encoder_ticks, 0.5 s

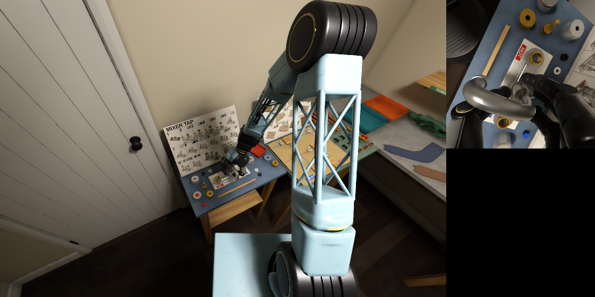R joints -1 37 12 127 26 16 -68, 547 169 77, -2 25 -97, 60 78 19, 40, tips 0 -30 176, 30 10 177, 0 34 179, -30 7 175. Torso joints 581. Base. Camera 17 204 907, 64 1 -77, 1 -100 0
2040,2472,2190,3496,2346,2231,1272,40,0,-30,176,30,10,177,0,34,179,-30,7,175,581,0,0,2048

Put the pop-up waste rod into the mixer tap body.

2040,2472,2190,3496,2346,2231,1272,60,0,-41,176,30,36,178,0,41,177,-30,36,178,581,0,0,2048
